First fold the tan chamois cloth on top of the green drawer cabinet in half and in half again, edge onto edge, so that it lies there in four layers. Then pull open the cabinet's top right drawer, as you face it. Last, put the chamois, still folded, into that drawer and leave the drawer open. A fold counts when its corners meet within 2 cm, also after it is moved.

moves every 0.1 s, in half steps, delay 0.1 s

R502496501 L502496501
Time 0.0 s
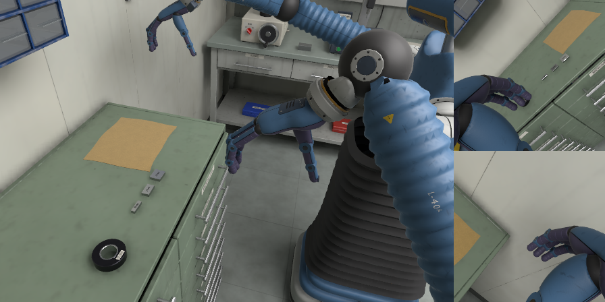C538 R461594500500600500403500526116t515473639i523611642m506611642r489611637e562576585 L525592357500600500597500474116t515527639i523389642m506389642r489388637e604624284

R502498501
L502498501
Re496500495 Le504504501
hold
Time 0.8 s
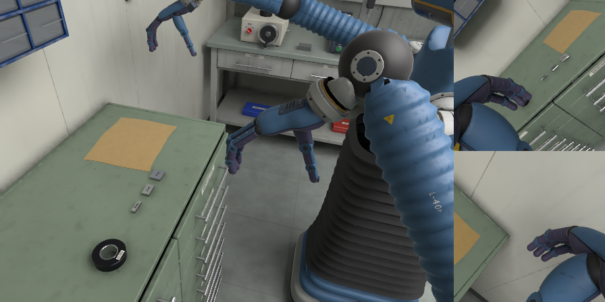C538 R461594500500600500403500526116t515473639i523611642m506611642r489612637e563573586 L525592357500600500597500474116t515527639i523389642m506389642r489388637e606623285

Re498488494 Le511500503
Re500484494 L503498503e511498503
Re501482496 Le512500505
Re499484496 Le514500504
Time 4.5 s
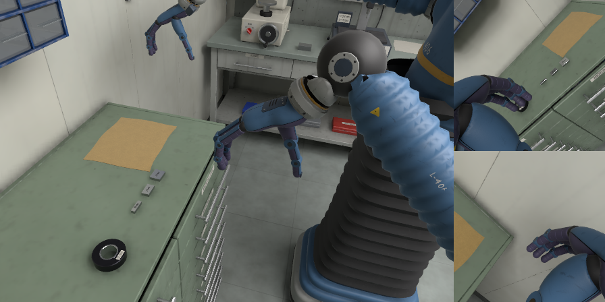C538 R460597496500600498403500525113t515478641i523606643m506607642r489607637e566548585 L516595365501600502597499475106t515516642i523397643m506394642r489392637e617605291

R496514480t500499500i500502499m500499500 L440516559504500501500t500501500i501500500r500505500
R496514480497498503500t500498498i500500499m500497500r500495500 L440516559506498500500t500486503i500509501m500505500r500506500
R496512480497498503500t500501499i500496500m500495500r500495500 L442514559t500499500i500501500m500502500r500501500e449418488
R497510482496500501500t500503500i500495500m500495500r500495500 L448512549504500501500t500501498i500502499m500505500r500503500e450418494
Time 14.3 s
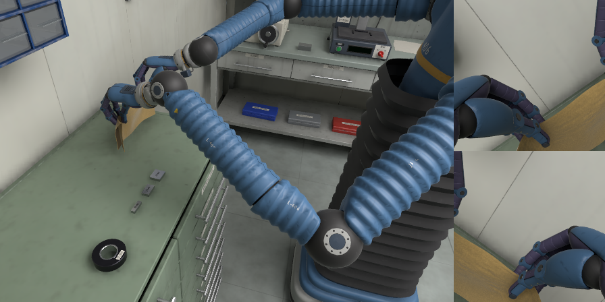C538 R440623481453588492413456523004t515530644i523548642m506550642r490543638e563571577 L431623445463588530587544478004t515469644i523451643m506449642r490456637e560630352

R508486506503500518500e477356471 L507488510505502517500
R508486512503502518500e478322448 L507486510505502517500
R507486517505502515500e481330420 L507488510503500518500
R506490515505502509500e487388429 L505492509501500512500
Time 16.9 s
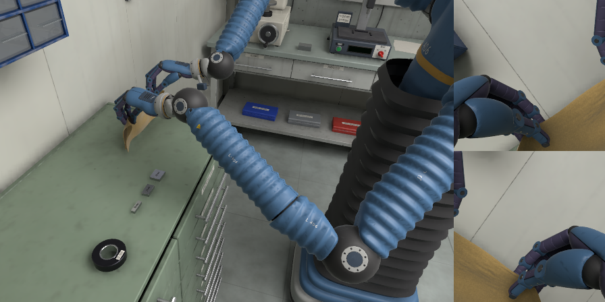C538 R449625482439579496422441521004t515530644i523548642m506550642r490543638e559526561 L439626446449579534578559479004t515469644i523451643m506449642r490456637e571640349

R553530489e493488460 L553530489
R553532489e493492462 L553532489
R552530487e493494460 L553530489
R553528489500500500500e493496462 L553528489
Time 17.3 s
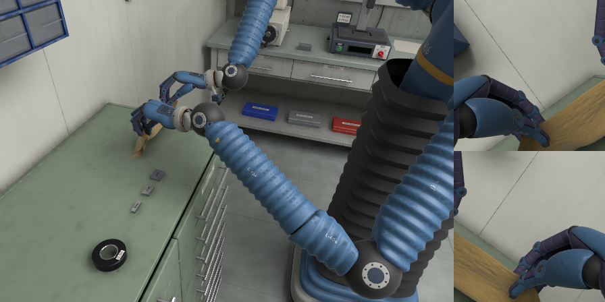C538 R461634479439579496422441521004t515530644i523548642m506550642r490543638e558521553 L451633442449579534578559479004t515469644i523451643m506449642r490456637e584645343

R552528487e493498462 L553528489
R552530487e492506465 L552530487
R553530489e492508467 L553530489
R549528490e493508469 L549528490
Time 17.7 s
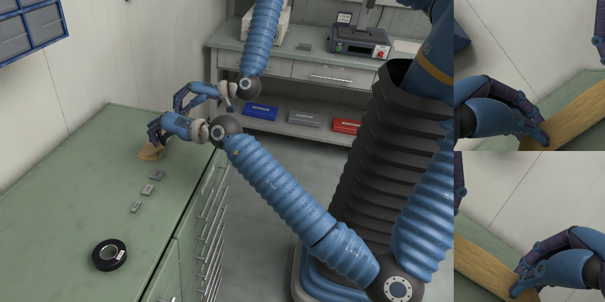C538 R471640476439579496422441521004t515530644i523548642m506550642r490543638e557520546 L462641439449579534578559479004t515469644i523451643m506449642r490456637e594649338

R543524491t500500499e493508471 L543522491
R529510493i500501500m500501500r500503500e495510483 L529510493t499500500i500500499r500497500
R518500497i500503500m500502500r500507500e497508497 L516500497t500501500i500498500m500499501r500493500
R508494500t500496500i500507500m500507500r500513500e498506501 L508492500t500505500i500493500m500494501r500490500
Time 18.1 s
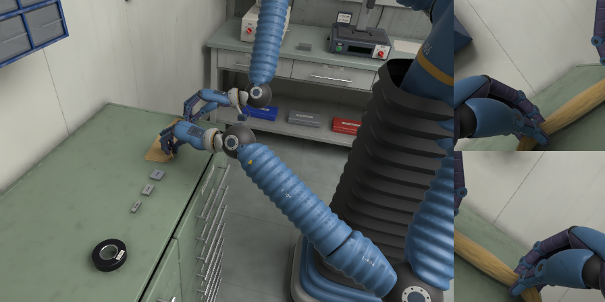C538 R477644474439579496422441521003t515531644i524549642m506550642r490545638e557520543 L468644438449579534578559479004t515469644i523451642m506449642r490454637e600651336

R506490500t500499500i499503500m500502500r500507500e499506502 L506492500t500502500i500496500m500498500r500493500
R508492500t499496500i500504500m500503500r500506500e499508504 L508492500t500504500i500495500m500496500r500493500
R510492499499500498500r500502500e500512513 L510492499499500498500t500501500i500498500m500499500r500497500
R512492499497500490500t500494500i500505500m500505500r500505500e501518531 L510492499497500490500t500505500i500495500m500495500r500495500
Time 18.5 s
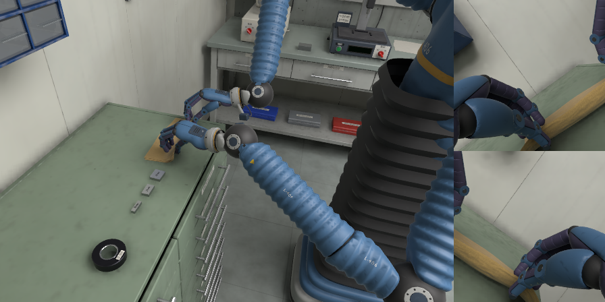C538 R479643474439579496422441521011t515529644i523555642m506555642r490556638e557521546 L469643437450579534578559479014t515473644i523444642m506444642r490443637e601650335

R512494499495500483500t500498500i500501500m500501500r500501500e504520549 L510492499495500483500t500501500i500499500m500498500r500499500
R511498501495500474500t500495500i500503500m500503500r500503500e507530565 L510496499492500473500t500504500i500496500m500496500r500496500
R511502501492500467500t500497500i500501500m500501500r500501500e509548581 L512500499488500466500t500502500i500499500m500499500r500499500
R511500501491500461500t500494500i500505500m500505500r500505500e511554580 L512500499487500462500t500505500i500496500m500496500r500495500
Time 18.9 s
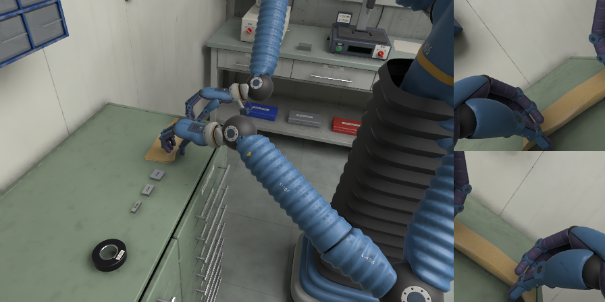C538 R482644473454589493413457523019t515525644i523559642m506559642r490559638e559526560 L472644437465589529587543477021t515476644i523440642m506440642r489439637e593644332

R511502501491500461500t500498500i500501500m500501500r500501500e512552569 L512500499487500462500t500502500i500499500m500499500r500499500
R513502500491500461500t500496500i500504500m500504500r500504500e511558557 L512502497489500462500t500504500i500496500m500496500r500496500
R513502500491500461500t500498500i500502500m500502500r500502500e511558551 L511502495489500462500t500501500i500499500m500499500r500499500
R511500501490500465500t500496500i500504500m500504500r500504500e507536529 L510500497488500466500t500503500i500497500m500497500r500497500
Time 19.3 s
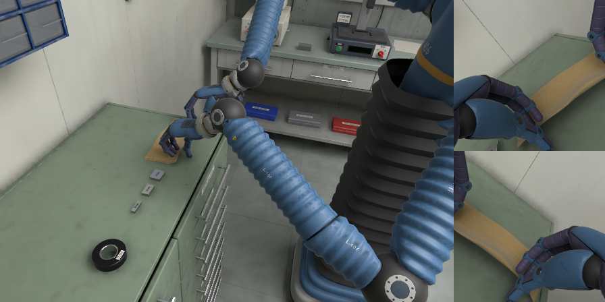C538 R485645473482597487404485526027t515521644i523563642m506563642r490563638e561537573 L475646435491597521596515474028t515480644i523437642m506437642r489436637e582636332

R508498500492500471500e503512510 L508496500490500472500
R506476500495500483500 L504476501493500483500r500499500
R505456503t500498500i500501500m500501500r500501500 L503456503498504492500t500501500m500499500r500499500
R500434521502500499500 L496440516499514498500t500502500i500499500m500499500r500499500
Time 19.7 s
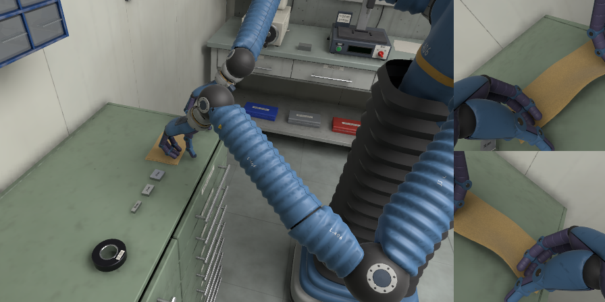C538 R487644472495599483403500526032t515518644i523565642m506565642r490566638e562537575 L476644435504599516596500474032t515482644i523435642m506435642r489434637e576634334

R495424541t500498500i500502500m500502500r500502500 L488442531498528501500m500499500
R490428564504500499500t500498500i500502500m500502500r500502500 L485460540499534502500t500502500i500498500m500498500r500498500
R485436577 L483474541501536502500
R486442581504500499500t500497500i500503500m500503500r500503500 L483482541500538500500t500502500i500497500m500497500r500498500
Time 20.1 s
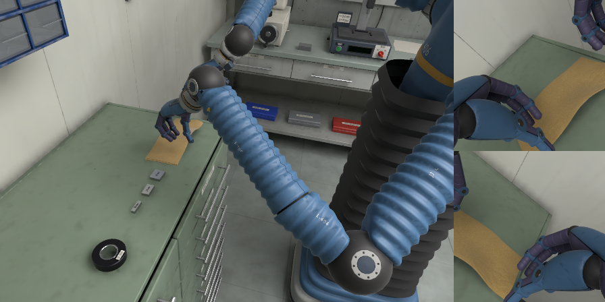C538 R484628484496599486403500526036t515516644i523567642m506567642r490568638e569526584 L473634442507599514588500452036t515484644i523433642m506433642r489432637e567629339

R486440581506500498500t500498500i500502500m500502500r500502500e530460537 L483482541500538500500i500499500m500499500
R488442579506500498500t500497500i500503500m500503500r500503500 L485484540501538502500t500503500i500498500m500498500r500498500
R489442574504500499500 L484482538501536502500t500502500
R491454561t500497500i500503500m500503500r500503500 L485486540500536500500t500503500i500497500m500497500r500497500
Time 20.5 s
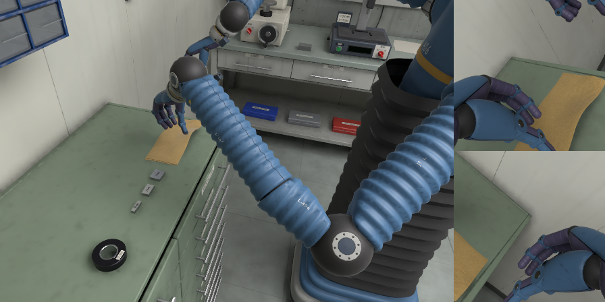C538 R481616501497599489403500526043t515513644i523570642m506570642r490571638e576517593 L469631450511599511571500430041t514487644i523431642m506431642r489430638e559625346

R493466546502500499500 L485484540500536500500t500501500i500498500m500498500r500499500
R497480526i500501500 L486484537500534500500t500502500i500498500m500498500r500498500
R501490510 L488486531499528502500
L495490518501516502500
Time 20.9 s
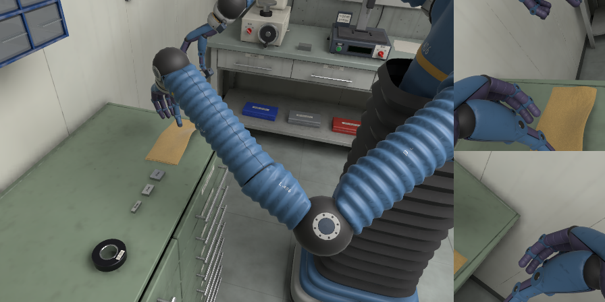C538 R480612507497599490403500526047t514511644i523572642m506572642r489573638e579515597 L466629457513599508552500415046t514489644i523428642m506428642r489428638e552622355

L500492506
L502496499500500500500
hold
hold
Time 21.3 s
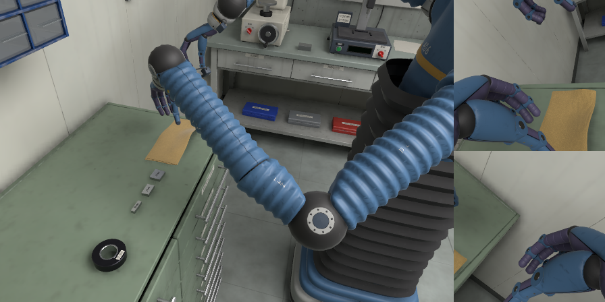C538 R480612507497599490403500526047t514511644i523572642m506572642r489573638e579515597 L466628458513599508550500413046t514489644i523428642m506428642r489427638e551622356

L504514501
L504532501
L504550501
R502496501 L504556501
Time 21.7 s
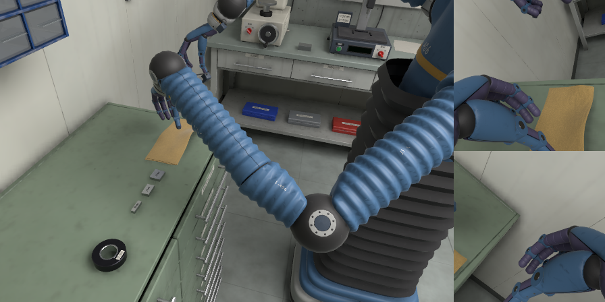C538 R480612507497599490403500526047t514511644i523572642m506572642r489573638e579515597 L466633458513599508550500413046t514489644i523428642m506428642r489427638e553623355

L504552501
L504538501
L502528501
L502522501
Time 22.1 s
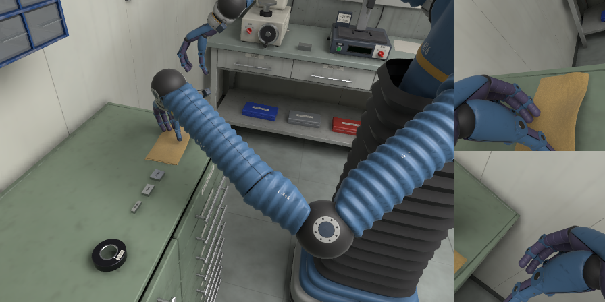C538 R480612507497599490403500526047t514511644i523572642m506572642r489573638e579515597 L466644458513599508550500413046t514489644i523428642m506428642r489427638e556627355

L502510501
L502500501500498500500
L502498499500488500500
L501498496500476500500
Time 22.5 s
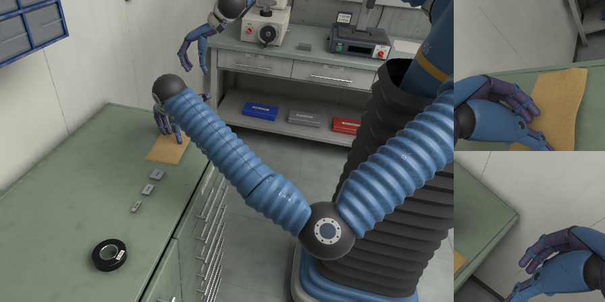C538 R480612507497599490403500526047t514511644i523572642m506572642r489573638e579515597 L466646458513599508553500415046t514490644i523428642m506428642r489427638e557629355

L502498493500466500500t501500500
L502498493498462501500m499499500
L502498491498460501500
L500498494500460500500
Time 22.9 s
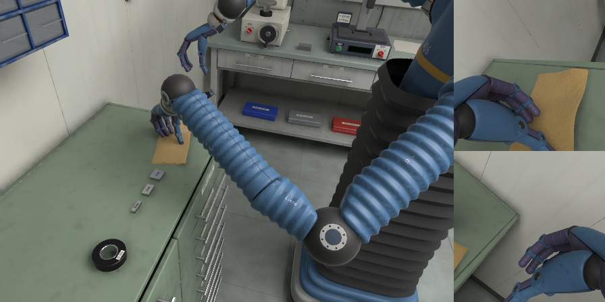C538 R480612507497599490403500526047t514511644i523572642m506572642r489573638e579515597 L466646456510599511573500432047t515490644i523428642m506428642r489427638e560631352

L500498494500462500500
L502498493500462500500
L502498493500462500500t500500499
L500498494500460500500m500499500
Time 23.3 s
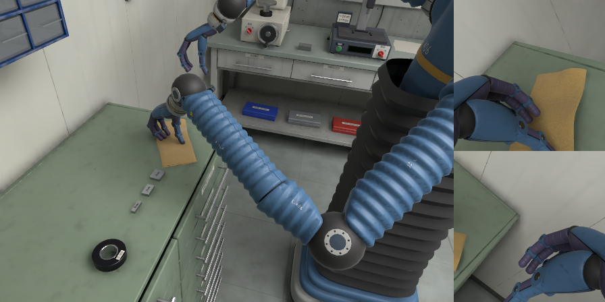C538 R480612507497599490403500526047t514511644i523572642m506572642r489573638e579515597 L465646455507599514589500454046t515489644i523428642m506428642r489427638e563634352

L500498494498460501500
L502498493498462501500m501499501
L502498493498462501500
L501498496500462500500
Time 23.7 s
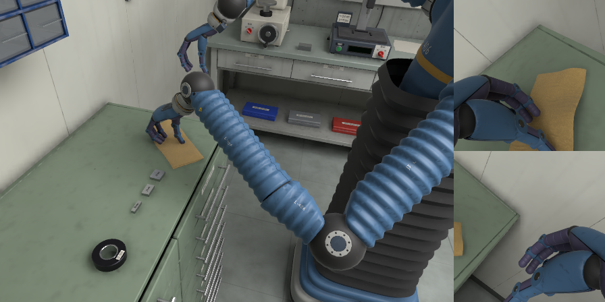C538 R480612507497599490403500526047t514511644i523572642m506572642r489573638e579515597 L465646453503599515598500481044t515487644i523428642m506427642r489427638e565637355

L501498496500460500500t499503499
L502498493498460501500t499504499
L502498493498462501500m499500500
L500498494500462500500t500504499
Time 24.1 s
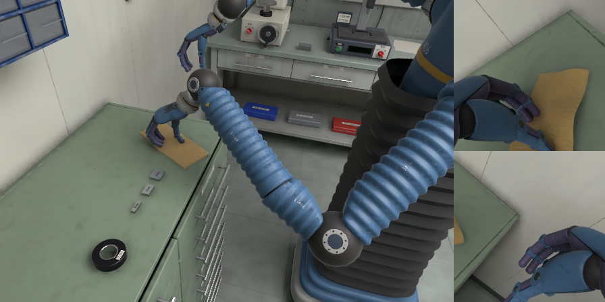C538 R480612507497599490403500526047t514511644i523572642m506572642r489573638e579515597 L464646451499599515600500505045t515488644i523428642m507427642r489427638e565640358

L501498496500460500500t500504499
L503498497498460501500
L503498495498462501500
L501498496500462500500
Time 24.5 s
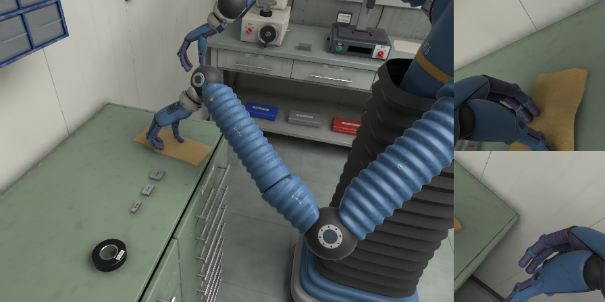C538 R480612507497599490403500526047t514511644i523572642m506572642r489573638e579515597 L464646450495599514594500533047t515490644i523428642m506428642r489427638e565643364

L501498496500464500500e491504532
L501494498498470499500m500499501
L505476496
L514456498498502501500t500501500
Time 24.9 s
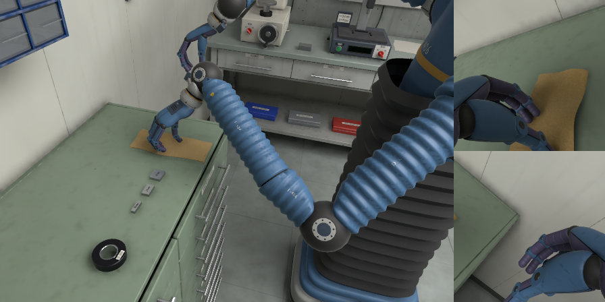C538 R480612507497599490403500526047t514511644i523572642m506572642r489573638e579515597 L463646449492599512584500554047t515490644i523428642m506427642r489427638e564644370

L534452494499518504500t500499500
L553464489499532504500t500499500
L563474486499538504500
L563478486499540504500e532494432
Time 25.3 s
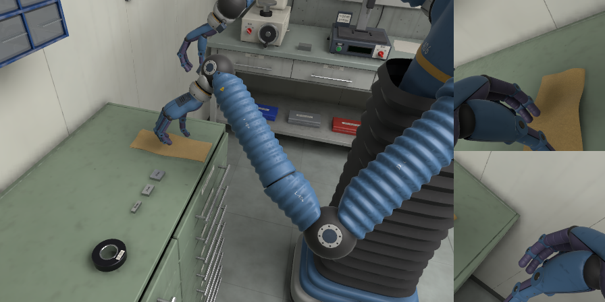C538 R480612507497599490403500526047t514511644i523572642m506572642r489573638e579515597 L472638447492599513593503537047t515489644i523428642m506427643r489427638e567643361

L563480488501540504500e532490430
L563480488501538504500
L564482490499538504500
L561480488499540504500
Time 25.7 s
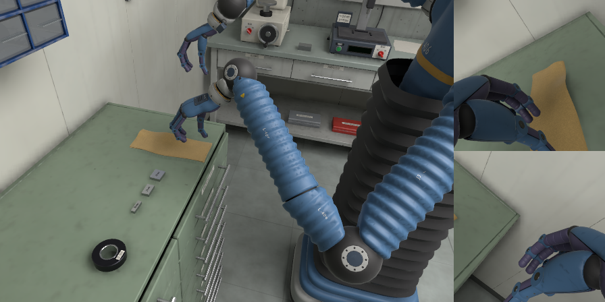C538 R480612507497599490403500526047t514511644i523572642m506572642r489573638e579515597 L485634444492599515599507509047t515489644i523428642m506427643r489427638e574641346

L561480488499540504500
L561480488501538502500
L555482488501534502500
L545486491501528502500
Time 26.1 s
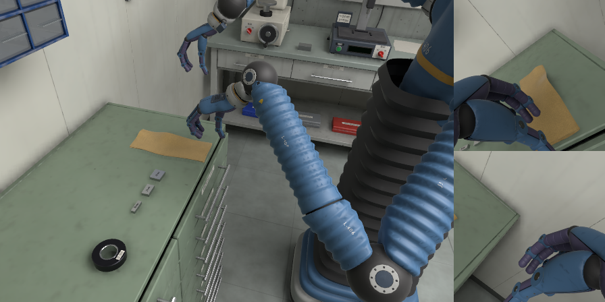C538 R480612507497599490403500526047t514511644i523572642m506572642r489573638e579515597 L498631441494598516598509481047t515489644i523428642m506427643r489427638e581636333

L528490496501516502500
L512494499500506500500
L502496501
hold
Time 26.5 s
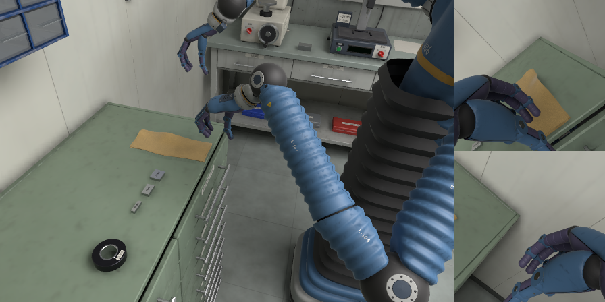C538 R480612507497599490403500526047t514511644i523572642m506572642r489573638e579515597 L501630440494598517596510474047t515489644i523428642m506427643r489427638e583635330

hold
L484516509497500490500
L465536515494500481500
L452552520493498475500
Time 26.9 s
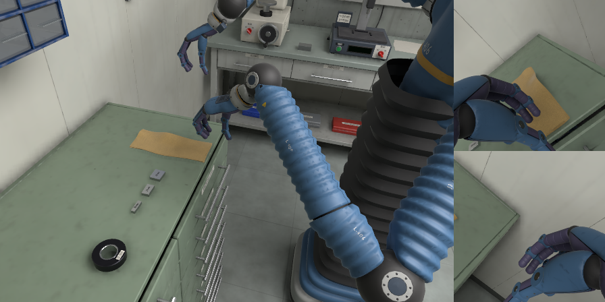C538 R480612507497599490403500526047t514510644i523572642m506572642r489573638e579515597 L498634442501599515596503474047t515489644i523428642m506427643r489427638e580635334

L454558520493498475500
L471550515495498485500
L491536505
L502516501500500500500
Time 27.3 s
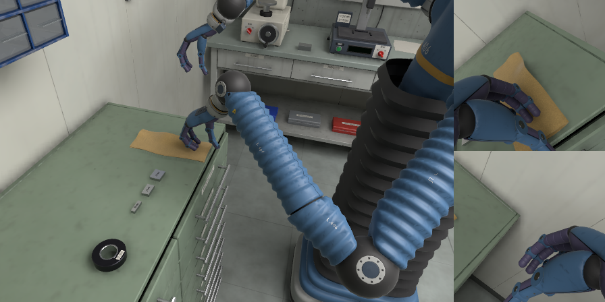C538 R480612507497599490403500526047t514510644i523572642m506572642r489573638e579515597 L491645444513598512596490475047t515489644i523428642m506427643r489427638e575637340

hold
hold
hold
L510500499502500508500
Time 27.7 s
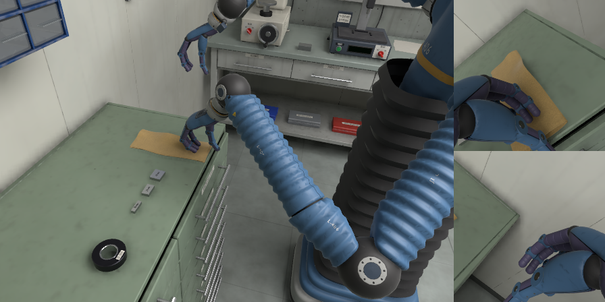C538 R480612507497599490403500526047t514510644i523572642m506572642r489573638e579515597 L491646444513598512596490475046t515489644i523428642m506428642r489427638e576638340

L522504496505500517500
L527506494507500525500
L526506495506500527500
L522508496506500527500
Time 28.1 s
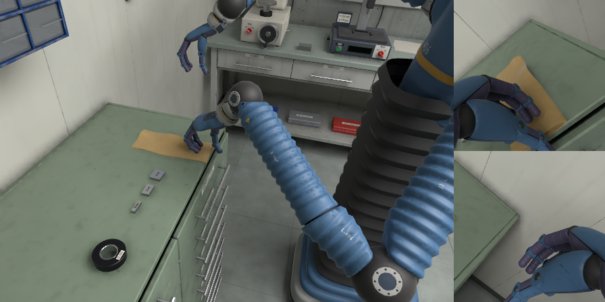C538 R480612507497599490403500526047t514510644i523572642m506572642r489573638e579515597 L494647443500599515597504475046t515489644i523428642m506427642r489427638e582639336

L518508499508500527500m500501500
L518508499508500527500
L516510497508500527500e556514477
L518510497508500527500e557516481
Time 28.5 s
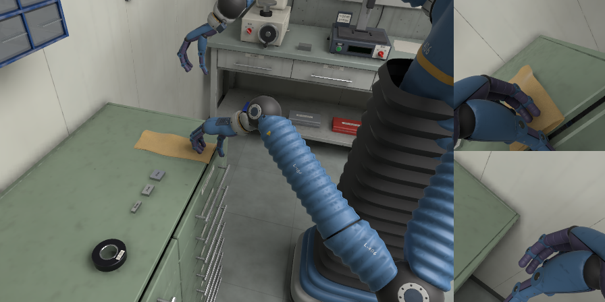C538 R480612507497599490403500526047t514510644i523572642m506572642r489573638e579516597 L496648443480596520594524476047t515489644i523428642m506427642r489427638e594642330

L518508497508500529500e561520488
L516508499507500529500m500502500e565526493
L516510499506500527500e565528500
L516510499508500527500m500502500e568532505
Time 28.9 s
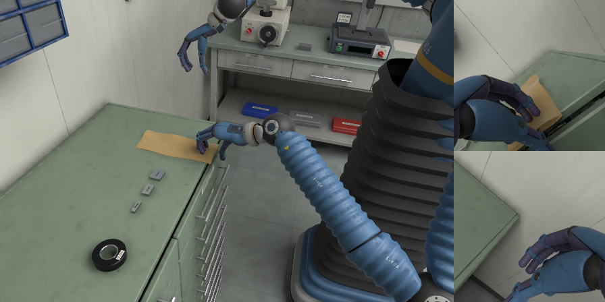C538 R480612507497599490403500526047t514510644i523572642m506572642r489573638e579515597 L498650442459588526586546478047t515489644i523428642m506427642r489427638e609648327

L516510497508500529500m500503500e572536510
L516508497508500527500e572536516
L514506498507500523500e564534521
L511496501504500513500m500504499e538520516
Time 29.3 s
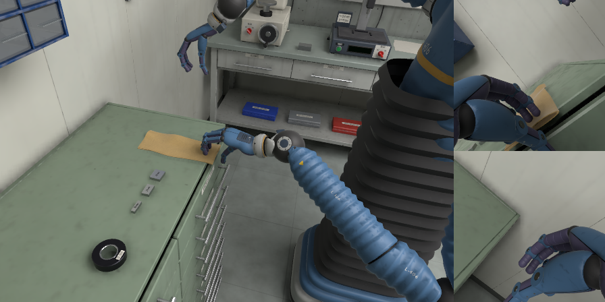C538 R480612507497599490403500526047t514510644i523572642m506572642r489573638e579516597 L500652442444577530576562480047t515489644i523428642m506427643r489427638e624654329

L507486502e508506506
L495484504m500503499e488498503
L485486505m500499500e478498504
L485480505e474496504
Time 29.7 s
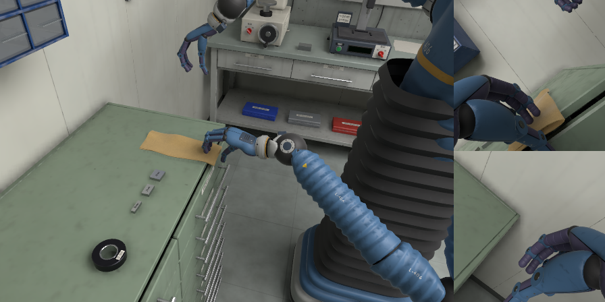C538 R480612507497599490403500526047t514510644i523572642m506572642r489573638e579515597 L498650442443576531574564481045t515489644i523428642m506430642r489427638e623655330

L491472505t500498500i500502500m500501501r500502500e475494501
L491468505t500495500i500506499m500504500r500505500e473494502
L489468505t500495500i500506500m500505500r500505500e471494502
L495480504t500495500i500505500m500505500r500505500e482496501
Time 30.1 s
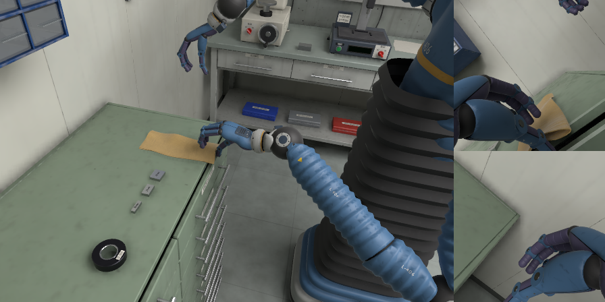C538 R480612507497599490403500526047t514510644i523572642m506572642r489573638e579515597 L496645443443576531574564481038t515485644i523432642m506432642r489431638e620654330

L502492501t500495500i500505500m500505500r500505500e496498499
L504498501t500495500i500505500m500505500r500505500e502500501
L506498500t500495500i500505500m500505500r500505500e502502501
L506498500t500495500i500505500m500505500r500505500e502502501
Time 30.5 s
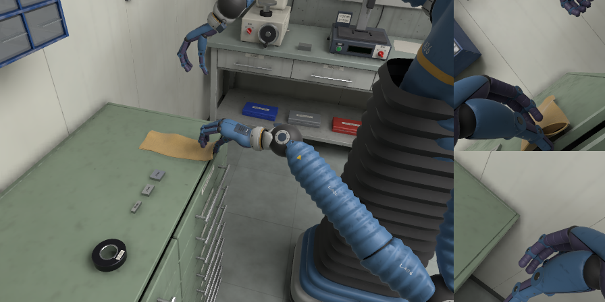C538 R480612507497599490403500526047t514510644i523572642m506572642r489573638e579515597 L496644443443576531574564481024t515478644i523439642m506439642r489438638e618653330

L506500500t500495500i500505500m500505500r500505500e502502501
L504500501t500495500i499505500m500505500r500505500e502502501
L504500501t500495500i499505500m500505500r500505500e502502501
L506500500t500496500i500505500m500505500r500505500e502502499
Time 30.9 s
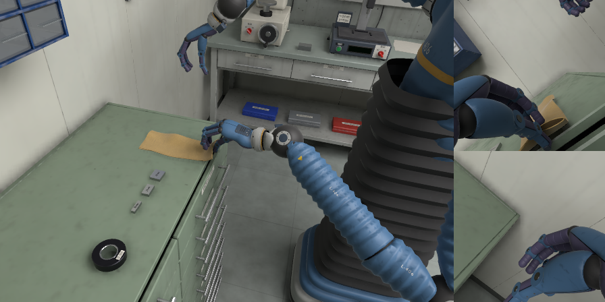C538 R480612507497599490403500526047t514510644i523572642m506572642r489573638e579515597 L496645443443576531574564481011t515472644i523446642m506446642r489445638e619654330

Lt500496499i500505500m500505500r500505500e502500499
L506498500t500497499i500505500m500505500r500505500
L506498500t500496499i500505500m500505500r500506500
Lt500495499i500506499m500506499r500506500
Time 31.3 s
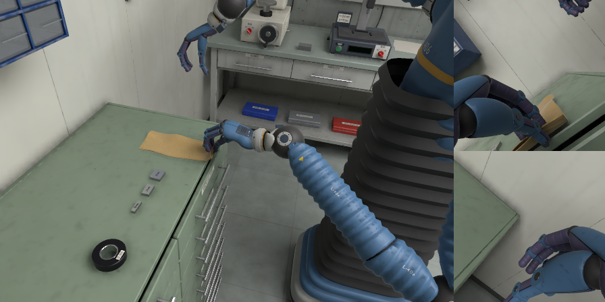C538 R480612507497599490403500526047t514510644i523572642m506572642r489573638e579515597 L497645443443576531574564481003t515469644i523451643m506450643r489451638e620654330

L504500501t499500500i500507499m500507499r500506500
Lt499499500i499503499m500503499r500505499
Lt500493500i498504498m499503498
Lt500486499i498506496m499504497
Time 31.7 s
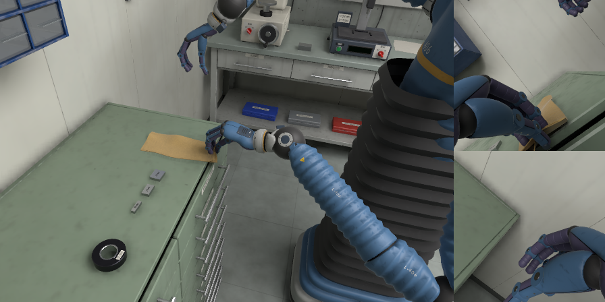C538 R480612507497599490403500526047t514510644i523572642m506572642r489573638e579515597 L498645443442576531574564481004t515471644i523453643m506452643r489457637e621654330

Lt501484499i498508496r500501500
Lm500506497
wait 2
L493482504497500490500
L481466508494500479500
L471452508491500469500
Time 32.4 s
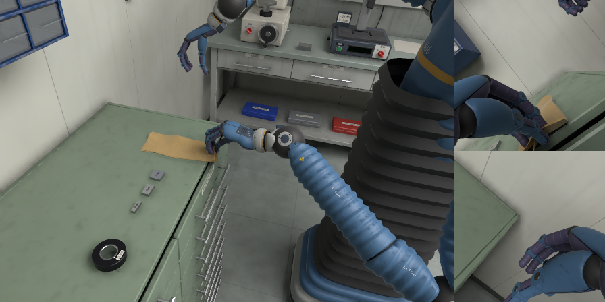C538 R480612507497599490403500526047t514510644i523572642m506572642r489573638e579515597 L496643443446579530577561480002t515469644i523453643m506451643r489458638e613650329

L465448510490500465500
L460446512489500464500
L456448515491500463500
L453450516492500465500
